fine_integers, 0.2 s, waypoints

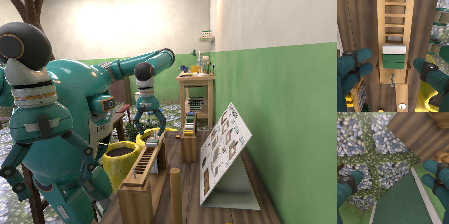R 310 -462 294, 0 0 -100, 68 74 0, 84, tips 0 -51 145, 12 50 147, -12 50 147. L 356 -30 216, 2 0 -100, -100 -3 -2, 57, tips 0 38 145, 12 -37 146, -12 -36 146. Base. Camera 589 -726 504, -21 94 -28, 98 20 -6
31019,-46241,29357,-11366,-29247,10,8356,0,-5085,14493,1152,4996,14651,-1151,4966,14664,35645,-2984,21614,-22433,21808,-207,5717,0,3774,14521,1152,-3666,14637,-1151,-3638,14645,0,0,0

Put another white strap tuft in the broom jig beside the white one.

31031,-46216,29352,-11365,-29247,17,8495,0,-5106,14491,1151,5033,14642,-1152,5066,14643,37418,601,23171,-22501,21670,-164,5759,0,3748,14522,1152,-3655,14642,-1151,-3598,14647,42,-28,0
